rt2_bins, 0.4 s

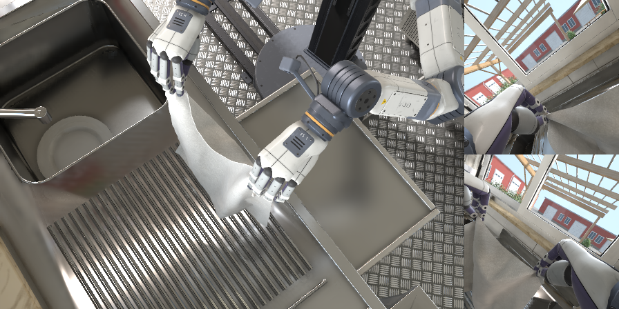R 709 70 1222, 42 26 -87, 86 17 47, 0, tips 14 47 124, 22 51 126, 5 51 128, -12 47 122, -28 49 109. L 745 301 1222, 46 -1 -89, -89 1 -46, 0, tips 15 -44 124, 22 -52 126, 5 -46 125, -12 -47 122, -28 -49 109. Camera 964 425 2056, -26 -22 -94, -69 73 2

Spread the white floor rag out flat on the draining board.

0 128 128 129 124 127 126 255 128 128 128 128 128 128 128 128 128 128 128 128 128 128 128 129 131 129 133 129 132 255 128 128 128 128 128 128 128 128 128 128 128 128 128 128 128
